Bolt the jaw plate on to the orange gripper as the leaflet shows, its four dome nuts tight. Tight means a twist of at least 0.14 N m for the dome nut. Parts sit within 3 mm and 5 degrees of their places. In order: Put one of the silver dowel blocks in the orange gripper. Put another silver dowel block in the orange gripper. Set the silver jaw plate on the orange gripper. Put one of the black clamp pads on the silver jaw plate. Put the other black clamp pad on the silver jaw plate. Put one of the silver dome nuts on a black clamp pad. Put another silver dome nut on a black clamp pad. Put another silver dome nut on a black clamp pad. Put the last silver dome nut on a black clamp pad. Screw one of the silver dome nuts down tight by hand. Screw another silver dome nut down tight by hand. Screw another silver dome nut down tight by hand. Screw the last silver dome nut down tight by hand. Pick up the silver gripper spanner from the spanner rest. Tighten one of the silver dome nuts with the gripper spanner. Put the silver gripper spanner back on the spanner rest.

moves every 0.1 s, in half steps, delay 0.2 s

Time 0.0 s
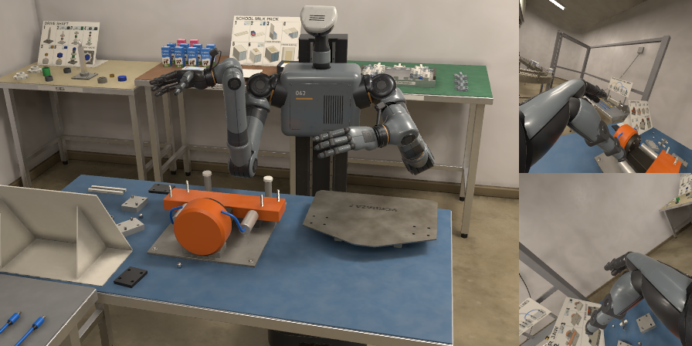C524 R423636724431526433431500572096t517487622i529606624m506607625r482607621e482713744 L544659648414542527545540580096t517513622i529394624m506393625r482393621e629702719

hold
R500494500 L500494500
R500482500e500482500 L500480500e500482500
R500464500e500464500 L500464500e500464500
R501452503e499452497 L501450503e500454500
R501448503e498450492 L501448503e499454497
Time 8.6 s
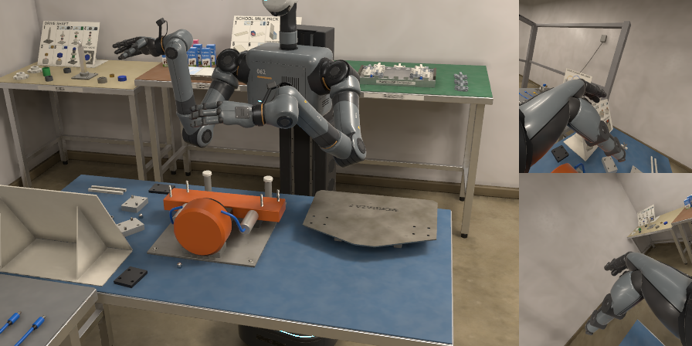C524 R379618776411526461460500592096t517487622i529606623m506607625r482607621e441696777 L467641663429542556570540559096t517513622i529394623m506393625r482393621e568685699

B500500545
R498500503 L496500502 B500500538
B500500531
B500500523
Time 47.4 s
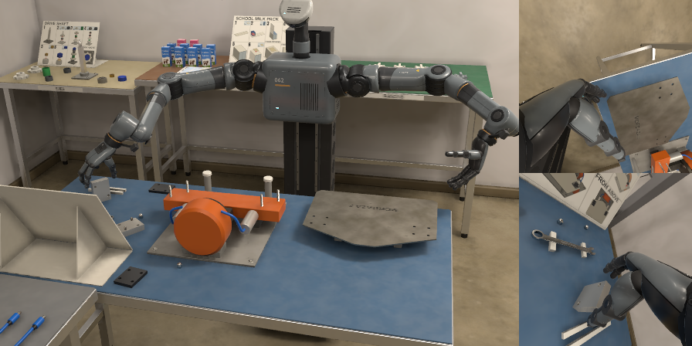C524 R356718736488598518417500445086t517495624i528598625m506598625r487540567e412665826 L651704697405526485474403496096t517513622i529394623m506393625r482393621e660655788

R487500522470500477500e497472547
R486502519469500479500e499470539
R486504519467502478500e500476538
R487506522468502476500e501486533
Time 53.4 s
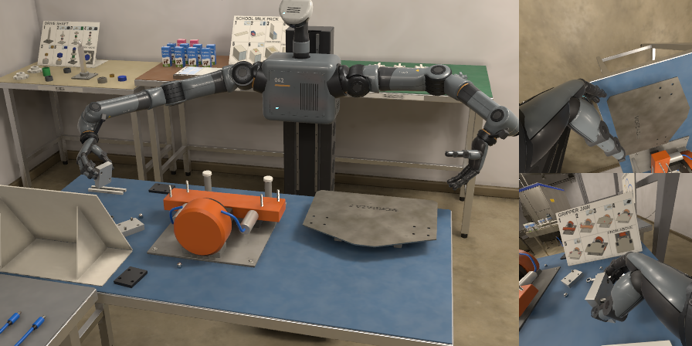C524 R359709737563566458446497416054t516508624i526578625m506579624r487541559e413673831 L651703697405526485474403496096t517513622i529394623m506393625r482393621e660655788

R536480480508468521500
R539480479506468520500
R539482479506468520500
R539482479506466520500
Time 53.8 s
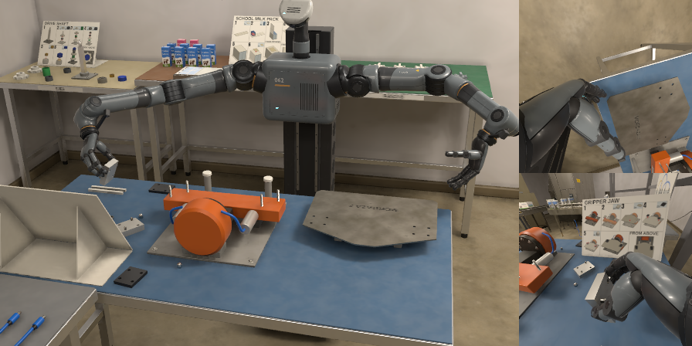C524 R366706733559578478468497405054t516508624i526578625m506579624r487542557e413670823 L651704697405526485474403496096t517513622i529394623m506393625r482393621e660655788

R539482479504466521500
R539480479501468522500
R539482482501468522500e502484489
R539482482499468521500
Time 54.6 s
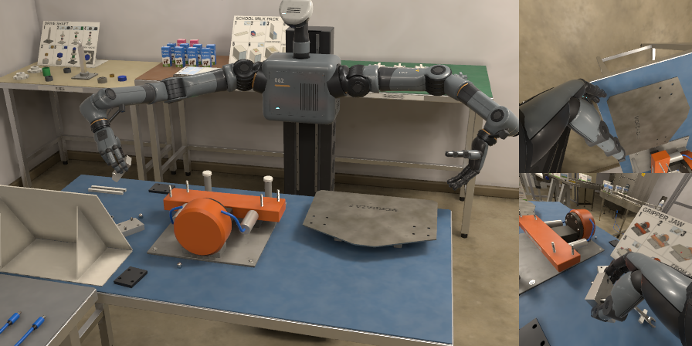C524 R382700725534594504516498401054t516508624i526578625m506579625r487542557e415665815 L651704697405526485474403496096t517513622i529394623m506393625r482393621e660655788

R541488483493468519500
R541490483490468520500
R541490483489468519500
R541492483489468519500
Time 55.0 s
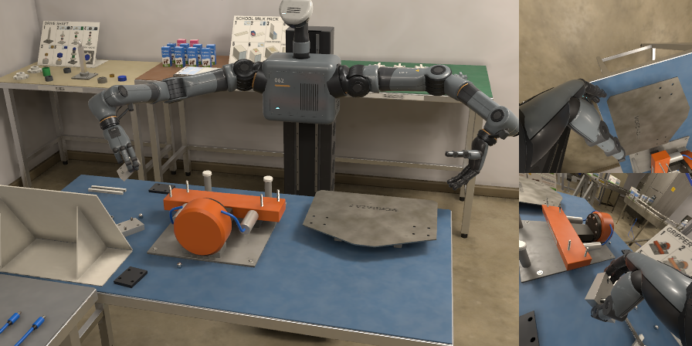C524 R390698721517598506539499408054t517508624i526578625m506578625r487542557e415665813 L651704697405526485474403496096t517513622i529394623m506393625r482393621e660655788

R541496483488468516500
R543498484486468515500
R541498483485468517500
R540498484485468517500
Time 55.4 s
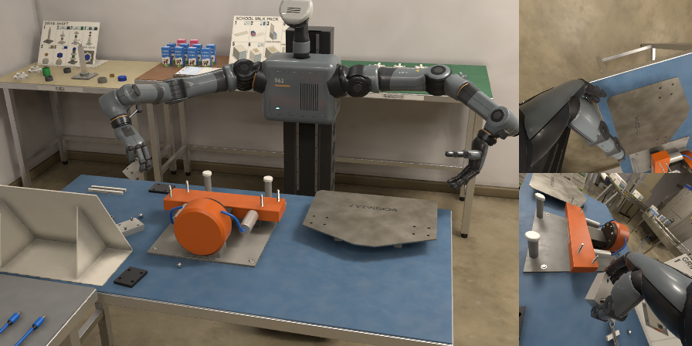C524 R398697716503600500560498420054t517508624i526578625m506578625r487542557e415666813 L651704697405526485474403496096t517513622i529394623m506393625r482393621e660655788

R540498484484468514500
R540498484483466513500
R540500484481466512500
R540500484480468509500
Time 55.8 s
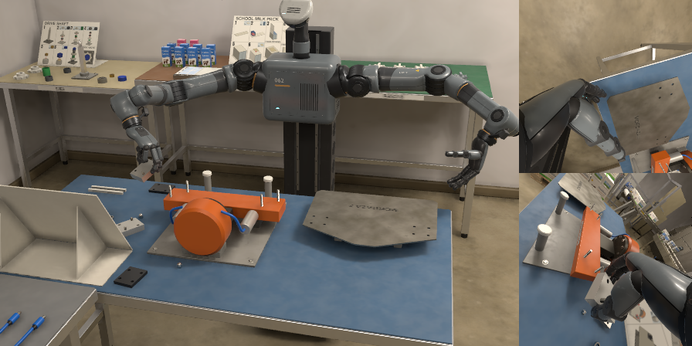C524 R406697712492599488577499437054t517508624i526578625m506578625r487542557e416668813 L651704697405526485474403496096t517513622i529394623m506393625r482393621e660655788

R540500484480468509500e502508501
R540498484479468508500e501506498
R544502485480470506500e502510497
R549506481481472505500
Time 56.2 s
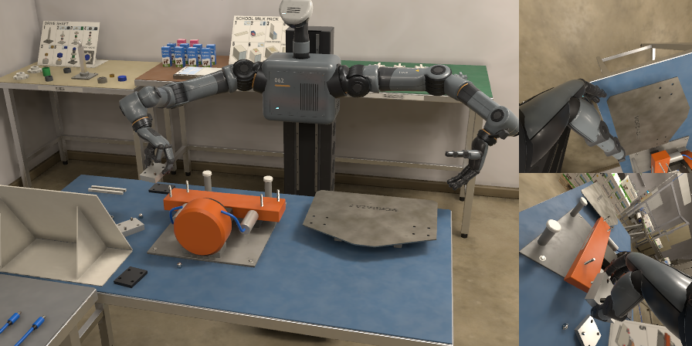C524 R415697708488595471591498458054t517508624i526578625m506578625r487542557e416670813 L651703697405526485474403496096t517513622i529394623m506393625r482393621e660655788

R556510478489482503500
R558514477
R547514484
R527512493499500502500
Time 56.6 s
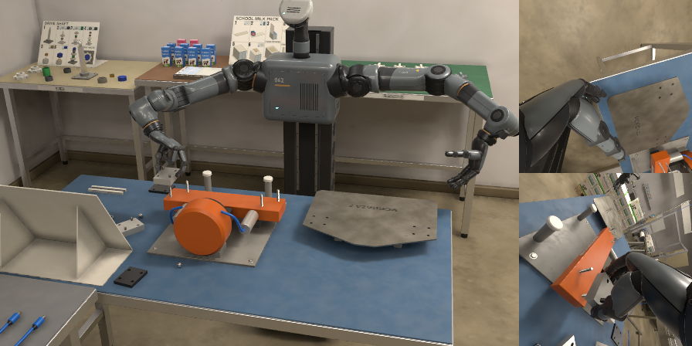C524 R425699703491591460596498473054t517508624i526578625m506578625r487542557e417673812 L651703697405526485474403496096t517513622i529394623m506393625r482393621e660655788

R513504498
hold
hold
hold
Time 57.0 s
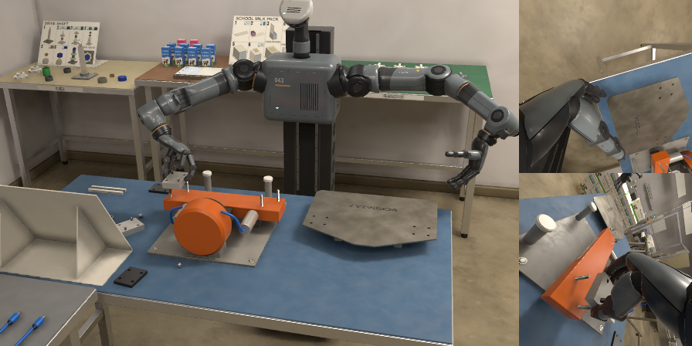C524 R431701701490591459596498473054t517508624i526579625m506578625r487542557e418675810 L651704697405526485474403496096t517513622i529394623m506393625r482393621e660655788

hold
R503502514496498500500
R505506526493498500500
R503508530493498500500t501532495r500501499
R503504525493498500500
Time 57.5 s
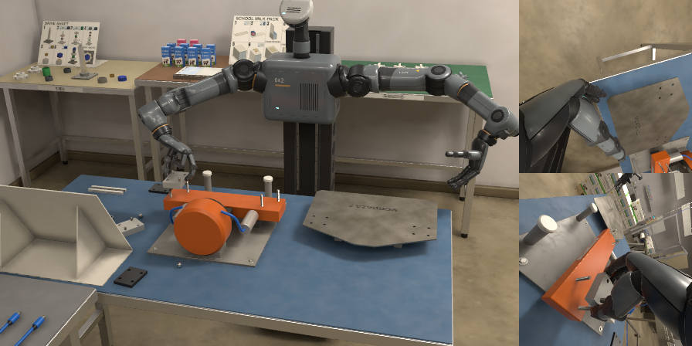C524 R431702703491590458597498474054t517508624i526579625m506578625r487542557e418675811 L651704697405526485474403496096t517513622i529394623m506393625r482393621e660655788

R503502514
hold
R500498500
hold
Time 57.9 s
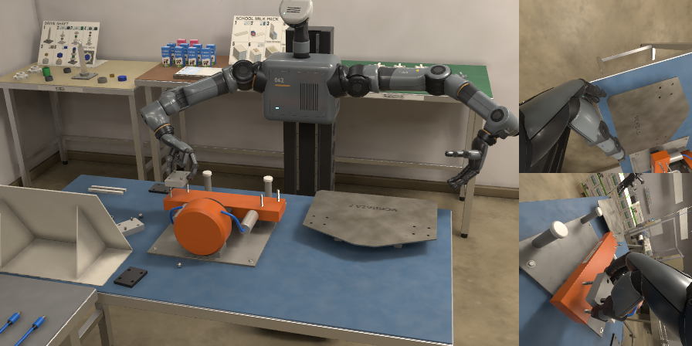C524 R432703707490588454597497475054t516508624i526578625m506579625r486543556e416677818 L651703697405526485474403496096t517513622i529394623m506393625r482393621e660655788

hold
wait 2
R502502501
R501506503498502499500
R499508502
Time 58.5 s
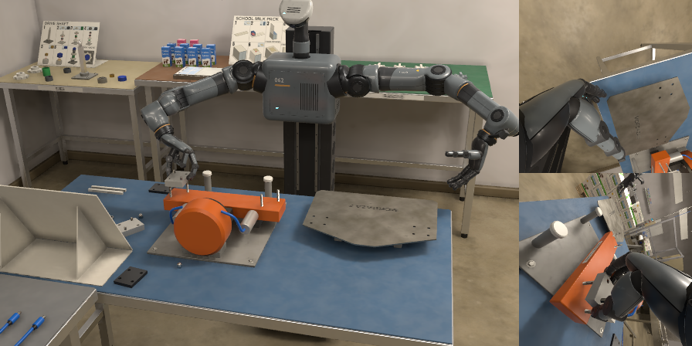C524 R432703707491588454597497475054t516508624i526578625m506579625r486543556e416677818 L651704697405526485474403496096t517513622i529394623m506393625r482393621e660655788

R499508502
R501510503
R501512503t503532495
hold
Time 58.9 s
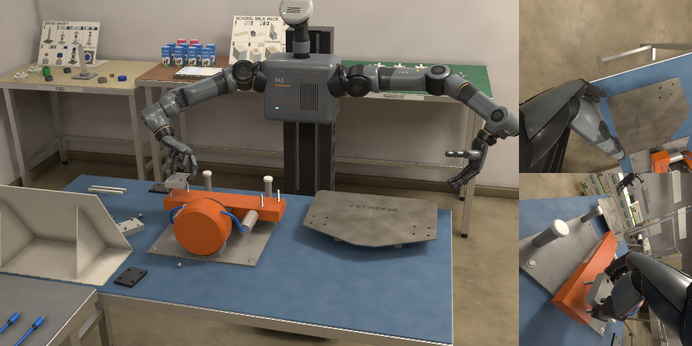C524 R432704707491588453596497474054t516508624i526578625m506579625r486543556e416677819 L651703697405526485474403496096t517513622i529394623m506393625r482393621e660655788

hold
hold
hold
hold
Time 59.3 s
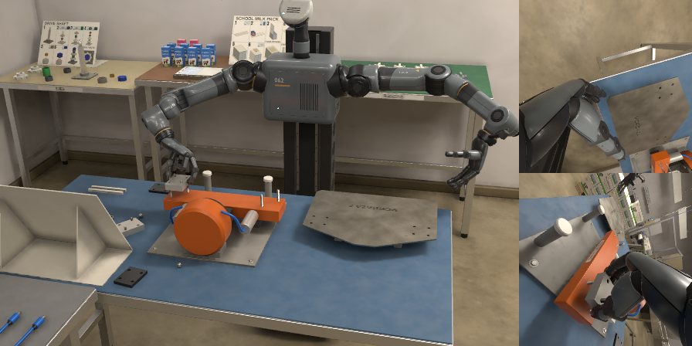C524 R432706707491588454597497474054t516508624i526578625m506579625r486543556e416678819 L651704697405526485474403496096t517513622i529394623m506393625r482393621e660655788

hold
R500508500
R500516500
R501524503
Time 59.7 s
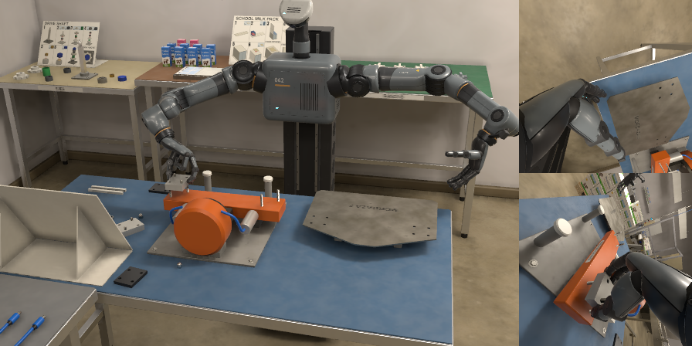C524 R432706707491588454597497474054t516508624i526578625m506579625r486543556e416678819 L651704697405526485474403496096t517513622i529394623m506393625r482393621e660655788

R501528503e500504504
R501530503
R500526500
R502518501
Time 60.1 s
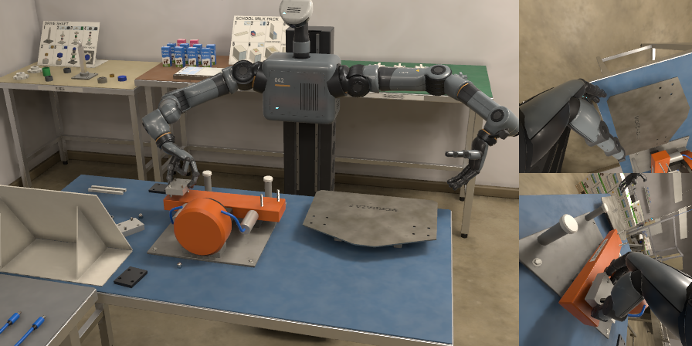C524 R432711707491588454596497474054t517508624i526578625m506578625r486543556e416680820 L651704697405526485474403496096t517513622i529394623m506393625r482393621e660655788

R501512503
hold
hold
R499512502
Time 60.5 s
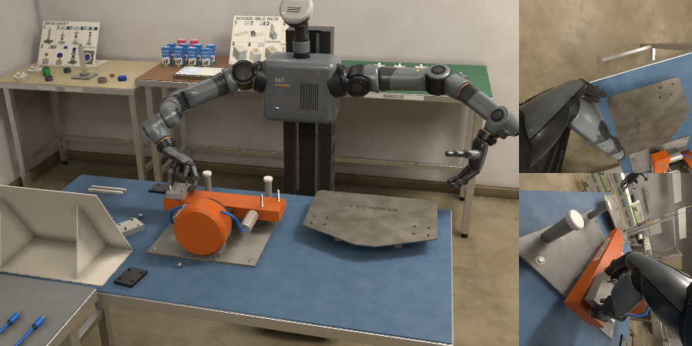C524 R432714707491588453596496474054t516508624i526578625m506578625r486543556e416681820 L651703698405526485474403496096t517513622i529394623m506393625r482393621e660655788

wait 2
R499508502t501517499i500493499m500492498
R499502502t500501500i500500501m500499500
R500500500t500499500i500501500m500501500
R502500501t500499500i500502500m500502500
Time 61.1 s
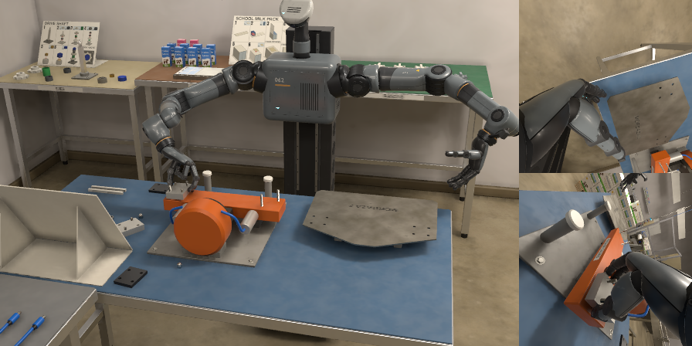C524 R432714707491588453596496474054t516508624i526578624m506578625r486543556e417681820 L651704698405526485474403496096t517513622i529394623m506393625r482393621e660655788

Rt500499500i500502500m500502500
Rt500498500i500503500m500503500
Rt500493500i501512500m500511500r500498504
R500498500t500492500i502516500m500512500r500497506
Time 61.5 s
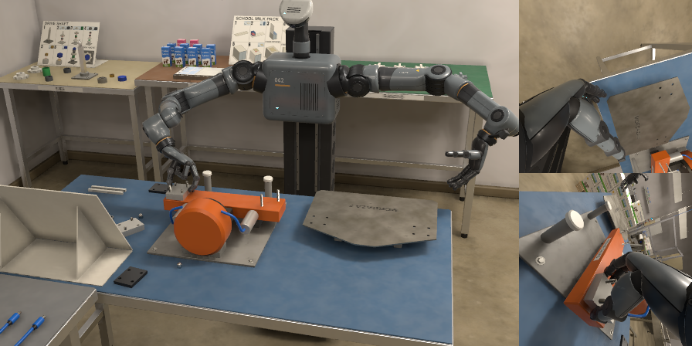C524 R432714707491588454596496474059t516505624i527580625m506581625r486543556e416681820 L651704697405526485474403496096t517513622i529394623m506393625r482393621e660655788

R500484500t500496500i502516499r500498507
R498464499t500501500i501506500r500499506
R498448499t501503500i500498500r500500504
R500444500
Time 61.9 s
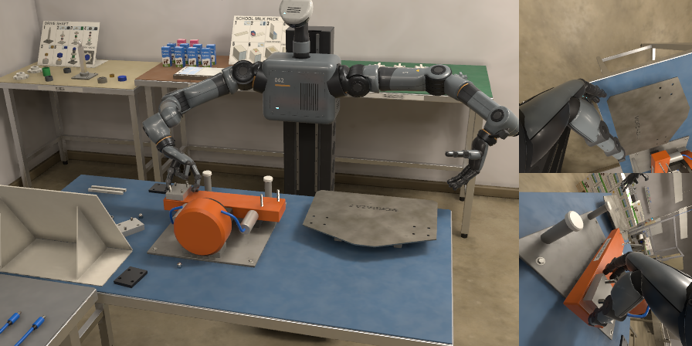C524 R432713707491588454596497474080t516497624i528596625m506592625r487540562e416680820 L651704697405526485474403496096t517513622i529394623m506393625r482393621e660655788

R500454500t500501500i500496500r500500501
R498468499r500500501
hold
R500496500
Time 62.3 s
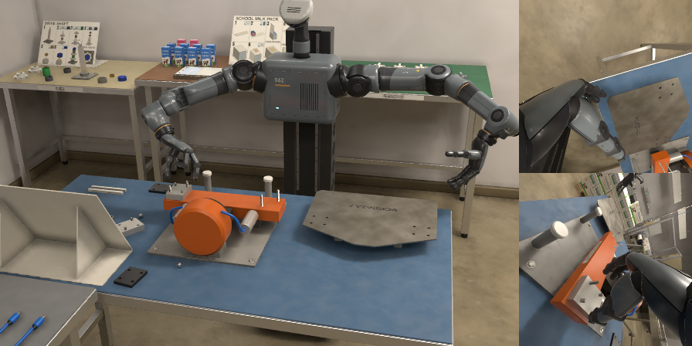C524 R432702707491588453597497474077t517500624i528594625m506593625r487540566e416676819 L651704697405526485474403496096t517513622i529394623m506393625r482393621e660655788

hold
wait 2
R500490500
R498480499
R500476500
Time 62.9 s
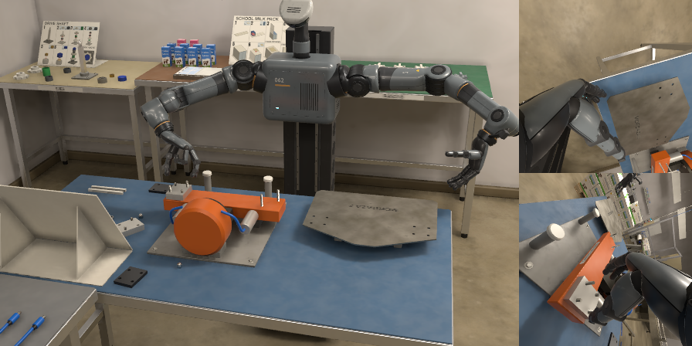C524 R432700707491588454597497474076t517500624i528593625m506593625r487540567e416676819 L651704697405526485474403496096t517513622i529394623m506393625r482393621e660655788

R500480500
R500486500
hold
hold
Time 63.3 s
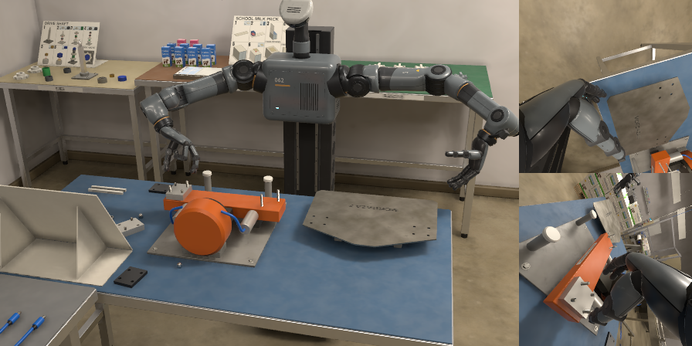C524 R432696707491588454597497474076t517500624i528593625m506593625r487540567e415674818 L651704697405526485474403496096t517513622i529394623m506393625r482393621e660655788

hold
B504500500
B515500500
B530500500
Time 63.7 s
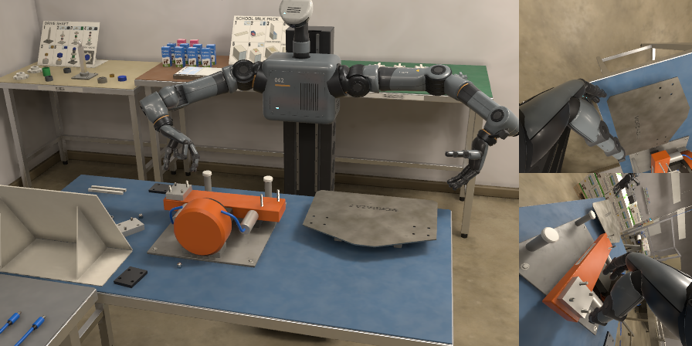C524 R432695707491588454597497474076t517500624i528593625m506593625r487540567e415674818 L651703697405526485474403496096t517513622i529394623m506393625r482393621e660655788

B543500500
B553500499
B557500499
B556500500
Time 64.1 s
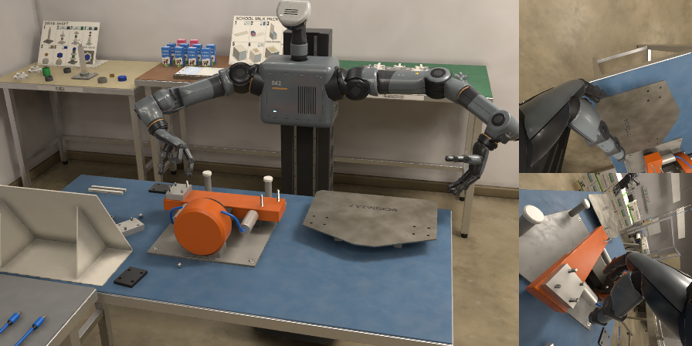C524 R428695694491588453597497474076t517500624i528593625m506593625r487540567e412674807 L647703684405526485474403496096t517513622i529394623m506393625r482393621e657655777

B548500500
B537500500
B522500500
hold
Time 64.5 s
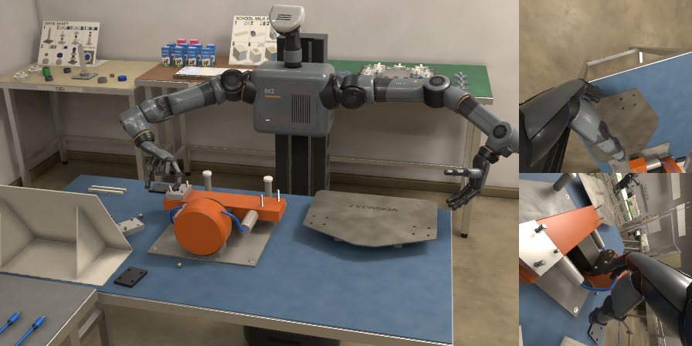C524 R421696671491588454596497474076t517500624i528593625m506593625r487540567e406674785 L641704661405526486474403496096t517513622i529394623m506393625r482393621e650655754

hold
hold
hold
hold
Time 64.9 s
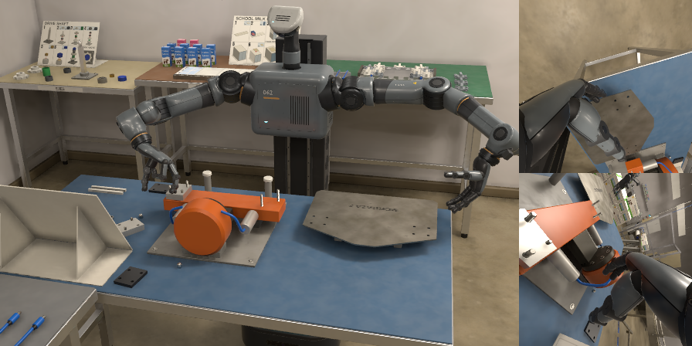C524 R420695669491588454597497474076t517500624i528593625m506593625r487540567e404674780 L640703659405526486474403496096t517513622i529394623m506393625r482393621e649655749

hold
hold
hold
hold
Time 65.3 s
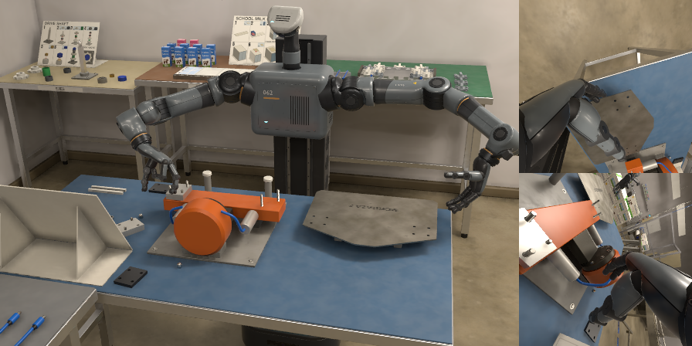C524 R420696669491588454596497474076t517500624i528593625m506593625r487540567e404674780 L640704659405526486474403496096t517513622i529394623m506393625r482393621e649655749

hold
R488490504503508499500t500501500i500499500
R474482512505516499500t500505500i500497500m500498499r500500498
R461502518505524499500t500501500i500499500m500499500r500500499
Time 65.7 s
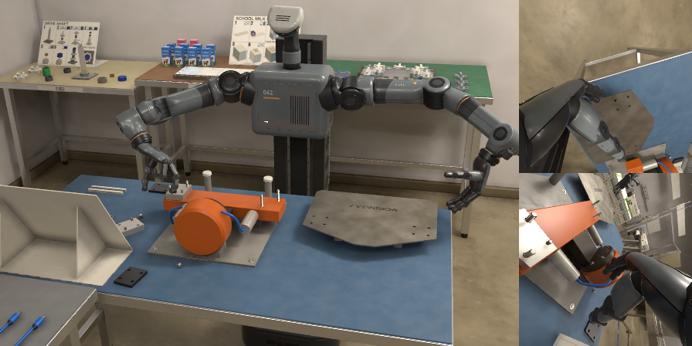C524 R420695669490588454596497473076t517500624i528593625m506593625r487540567e404674780 L640704659405526486474403496096t517513622i529394623m506393625r482393621e649655749

R450532521505528499500i500501500r500500501
R446554523504530498500r500500501
R443562524502532497500
R445566525503532495500
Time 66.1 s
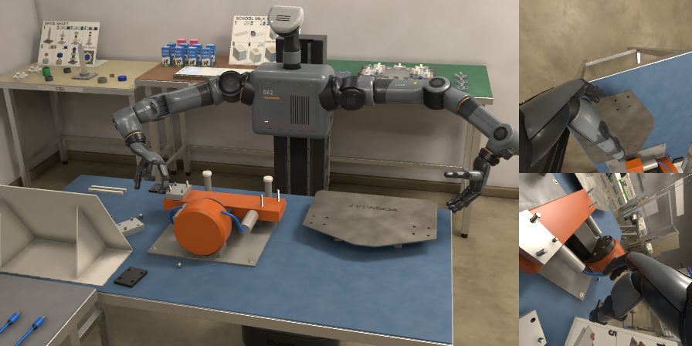C524 R411698673484590460590497456074t517502624i528592625m506592625r487540566e403673785 L640704659405526486474403496096t517513622i529394623m506393625r482393621e649655749

R447566526503532495500
R448566524505532496500
R450562521508530498500
R457554516509526501500e499498513
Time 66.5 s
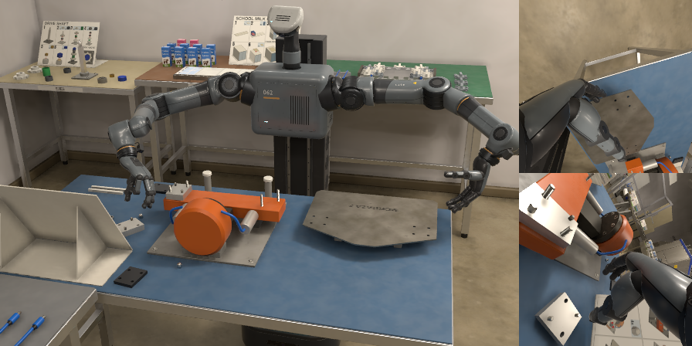C524 R399712678479592467577494436074t517502624i528592625m506592625r487540567e402675794 L640703659405526486474403496096t517513622i529394623m506393625r482393621e649655749

R468544514507522500500
R480532509504514500500
R492524505504506500500
R500512500502502501500
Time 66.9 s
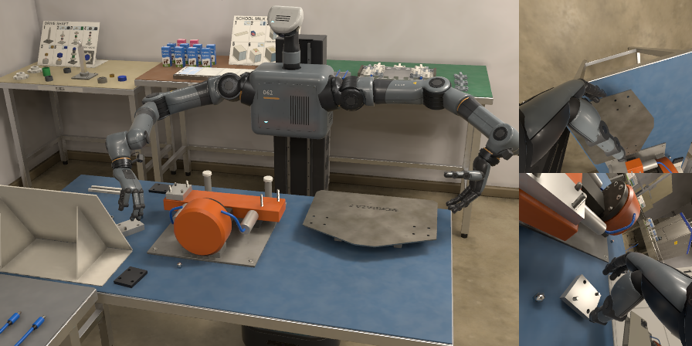C524 R391723682475594476564497423074t517502624i528592625m506592625r487540567e402676797 L640704659405526486474403496096t517513622i529394623m506393625r482393621e649655749

R501504498
hold
hold
hold
R498508499
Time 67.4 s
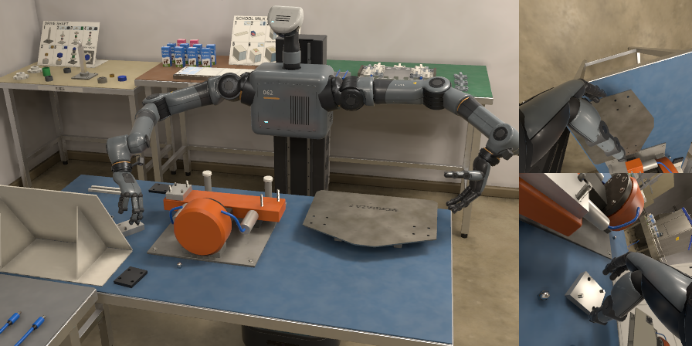C524 R390725682474594478562498422074t517502624i528592625m506592625r487540567e402677797 L640704659405526486474403496096t517513622i529394623m506393625r482393621e649655749

R497520498
R497530498
R498534499
R499534502
R501530503
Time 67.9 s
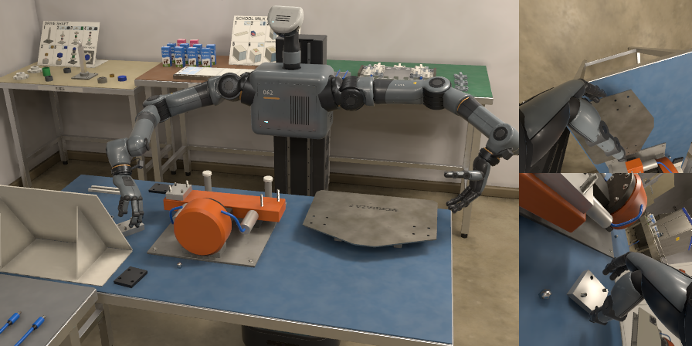C524 R390729682474594478562498422074t517502624i528592625m506592625r487540567e402678797 L640704659405526486474403496096t517513622i529394623m506393625r482393621e649655749

R502522501
R500512500
R500506500
hold
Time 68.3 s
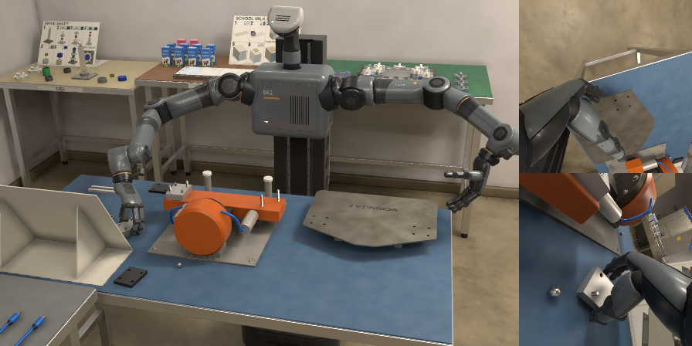C524 R390735682474594477562498422074t517502624i528592625m506592625r487540567e403681796 L640704659405526486474403496096t517513622i529394623m506393625r482393621e649655749

hold
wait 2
R499504502t500504500i499495500m500495500
R499502502
Rt500504500i499494500m500495500
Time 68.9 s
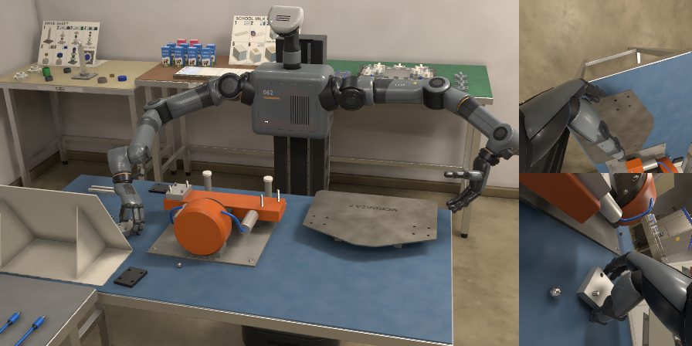C524 R390735682475594477562498422074t517502624i528592625m506592625r487540567e403681796 L640704659405526486474403496096t517513622i529394623m506393625r482393621e649655749

Rt500504500i499494500m500495500
Rt500504500i499494500m500495500
Rt500499500i499494501m500495500
R498502499i499494501m500495500
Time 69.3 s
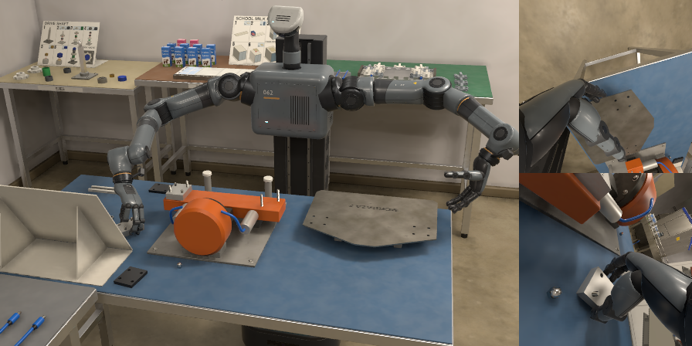C524 R390735682475594477562498422064t517506624i527588624m506585625r487540567e403681796 L640704659405526485474403496096t517513622i529394623m506393625r482393621e649655749

Ri499495500m500495500
Rm500494500
Ri500496500m500500499
R499502502i500495500
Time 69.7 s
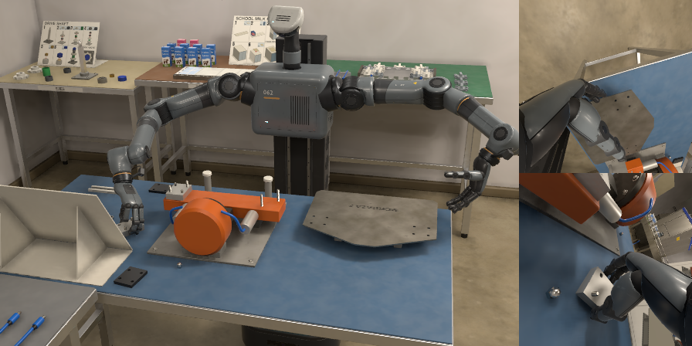C524 R390735682475594477562498422060t517505624i527583625m506580625r487540567e403681796 L640704659405526485474403496096t517513622i529394623m506393625r482393621e649655749

hold
Ri500495500
Ri500495500
Ri500499500
Rt501512500i500495499m500495499r500500499
R499496502t501524498i499489498m500490498r500500497
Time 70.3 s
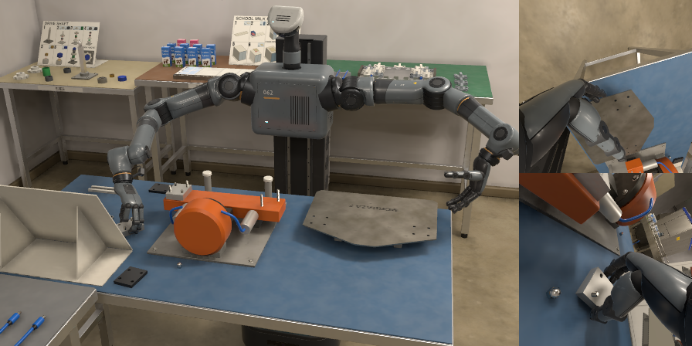C524 R390735682474594477562498422059t517504624i527579625m506580624r487540567e403681796 L640704659405526486474403496096t517513622i529394623m506393625r482393621e649655749

R499488502t502531496i499484497m500486497
R504466500497496501500r500500497
R512442500493494500500t502531495i499482497m500484496r500500497
R523420500490490501500r500500497
R532406501488488500500m500485497r500500497
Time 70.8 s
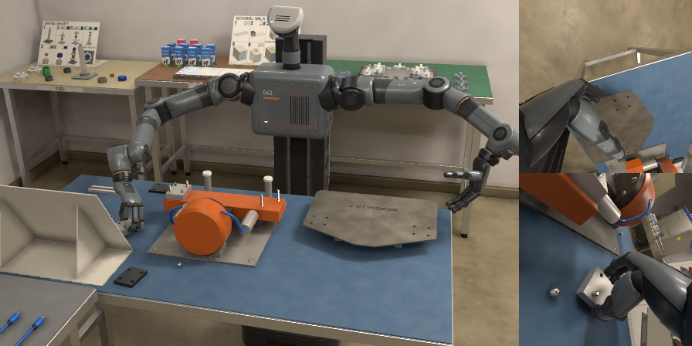C524 R390733682475594477563498423054t517508624i526579624m506579624r487540563e403680797 L640704659405526486474403496096t517513622i529394623m506393625r482393621e649655749

R537400501490486501500
R539402501493486500500r500501497
R551410501494484499500e495466501
R563422501496484500500e496468500
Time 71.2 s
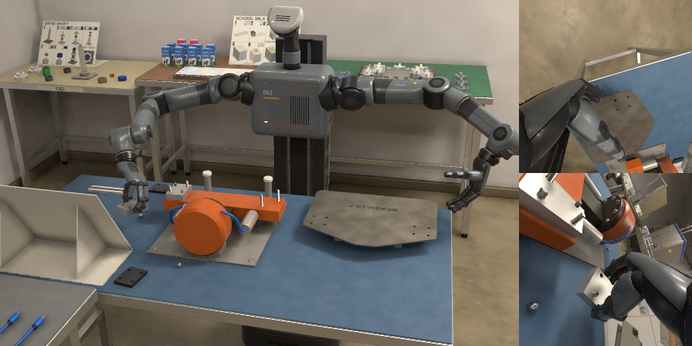C524 R396714682476591468570493428054t517508624i526578624m506578624r487540560e401673801 L640703659405526486474403496096t517513622i529394623m506393625r482393621e649655749

R582446500498484499500m500485496r500501499
R596470500499486497500
R602488501500486496500
R602494501500486496500
